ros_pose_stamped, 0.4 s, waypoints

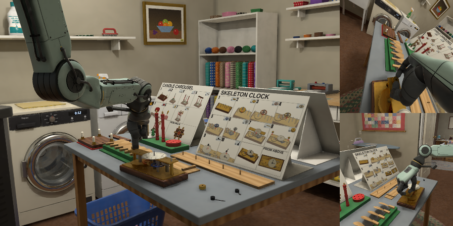R 574 94 78, 0 0 -100, 82 57 -1, 6, tips 21 37 128, 24 72 130, 8 54 76, -14 51 67. Base. Camera -456 -642 415, 86 49 -16, 49 -87 -3
pose: {position: {x: 0.5742, y: 0.0936, z: 0.0775}, orientation: {x: -0.462, y: -0.887, z: 0.003, w: 0.001}}
gripper: {position: 0.0063}
thumb: {thumb_x: 0.0214, thumb_y: 0.0374, thumb_z: 0.1280}
index: {index_x: 0.0240, index_y: 0.0720, index_z: 0.1302}
middle: {middle_x: 0.0083, middle_y: 0.0538, middle_z: 0.0756}
ring: {ring_x: -0.0141, ring_y: 0.0514, ring_z: 0.0672}
base: {forward: 0.0000, left: 0.0000, turn_left: 0.000}

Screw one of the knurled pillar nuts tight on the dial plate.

pose: {position: {x: 0.5724, y: 0.0940, z: 0.0751}, orientation: {x: -0.622, y: -0.783, z: 0.002, w: 0.001}}
gripper: {position: 0.0000}
thumb: {thumb_x: 0.0231, thumb_y: 0.0441, thumb_z: 0.1256}
index: {index_x: 0.0255, index_y: 0.0652, index_z: 0.1271}
middle: {middle_x: 0.0083, middle_y: 0.0535, middle_z: 0.0757}
ring: {ring_x: -0.0142, ring_y: 0.0515, ring_z: 0.0671}
base: {forward: 0.0001, left: 0.0000, turn_left: 0.000}
